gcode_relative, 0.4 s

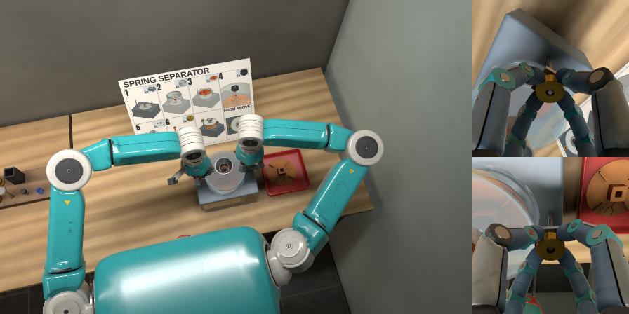R 361 -239 162, -1 0 -100, -73 -68 1, 21, tips 0 -17 122, 18 0 123, 0 18 123, -17 0 123. L 360 -79 161, 0 0 -100, 19 98 1, 20, tips 0 16 123, 17 0 122, 0 -17 122, -17 0 122. Base. Camera -77 -110 1246, 39 -8 -92, -21 -98 -1

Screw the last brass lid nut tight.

T1 G91 G1 X-0.1 Y-0.8 Z-0.3 A0.2 B0.2 C-43.5 S6.8
T1 M100 (thumb) 0.0 1.9 -0.2
T1 M100 (index) -1.5 -1.0 -1.3
T1 M100 (middle) -1.0 -1.6 -1.3
T1 M100 (ring) 2.4 -1.0 -1.8
T2 G91 G1 X0.0 Y0.0 Z0.0 A0.0 B0.0 C0.0 S4.8
T2 M100 (ring) -1.0 0.0 0.0
